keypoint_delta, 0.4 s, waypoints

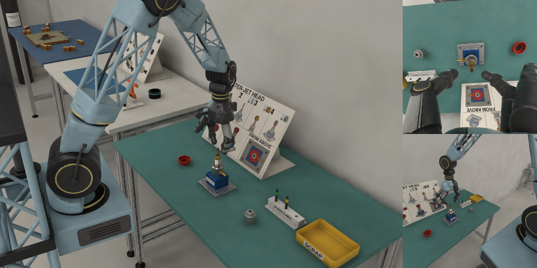R 65 739 1270, 0 100 -1, -45 0 89, 52, tips 0 -38 175, 30 119 162, 0 37 178, -30 124 157. Camera 1734, 0 48 88, 100 0 0

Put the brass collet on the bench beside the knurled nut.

R498513501502500498498499506t500500500i500506494m500500500r500499501
